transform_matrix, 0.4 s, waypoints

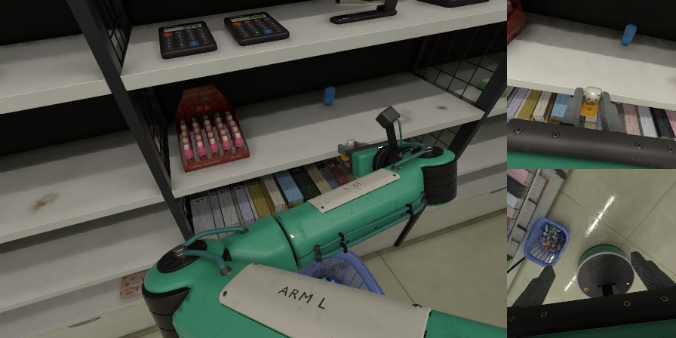R 614 29 1049, 0 0 -100, 0 -100 0, 110. L 519 513 855, 64 64 -42, 70 -71 0, 24. Camera 29 471 1234, 61 39 -69, 48 -88 -7
right matrix: 1.000 0.001 -0.002 0.614 0.001 -1.000 -0.002 0.029 -0.002 0.002 -1.000 1.049; gripper: 0.110
left matrix: 0.301 0.703 0.644 0.519 0.295 -0.711 0.638 0.513 0.907 -0.002 -0.422 0.855; gripper: 0.024

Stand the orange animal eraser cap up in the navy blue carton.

right matrix: 1.000 0.001 -0.001 0.613 0.001 -1.000 -0.001 0.030 -0.001 0.001 -1.000 1.038
left matrix: 0.302 0.695 0.653 0.519 0.294 -0.719 0.629 0.514 0.907 0.002 -0.422 0.844; gripper: 0.019
